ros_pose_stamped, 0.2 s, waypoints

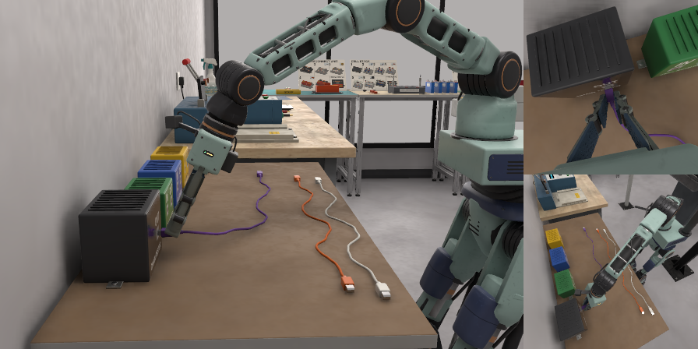R 726 310 928, 42 0 -91, 1 -100 0, 16. Base. Camera 607 1280 1244, -4 -97 -23, -100 4 0
pose: {position: {x: 0.7265, y: 0.3101, z: 0.9277}, orientation: {x: -0.976, y: -0.003, z: -0.216, w: 0.001}}
gripper: {position: 0.0158}
base: {forward: 0.0000, left: 0.0000, turn_left: 0.000}

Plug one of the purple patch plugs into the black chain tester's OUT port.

pose: {position: {x: 0.7293, y: 0.3105, z: 0.9277}, orientation: {x: -0.976, y: -0.003, z: -0.218, w: 0.002}}
gripper: {position: 0.0000}
base: {forward: 0.0001, left: 0.0000, turn_left: 0.000}
